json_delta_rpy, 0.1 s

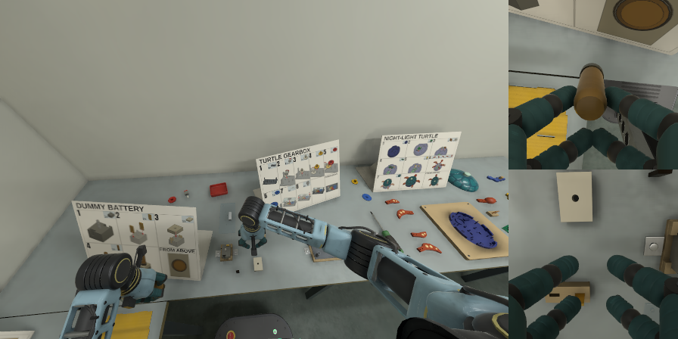R 395 -19 74, -1 1 -100, -1 100 1, 21, tips 19 -19 131, 19 18 131, -19 19 131, -19 -18 131. L 251 289 126, 0 0 -100, 10 -99 0, 16, tips 18 14 131, 19 -18 131, -19 -6 127, -19 5 128. Base. Camera 133 -6 742, 70 -5 -72, -8 -100 0

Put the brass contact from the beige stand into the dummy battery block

{"right": {"position": {"x": 5.0, "y": -2.9, "z": -4.9}}, "left": {"grip": 0.01}}
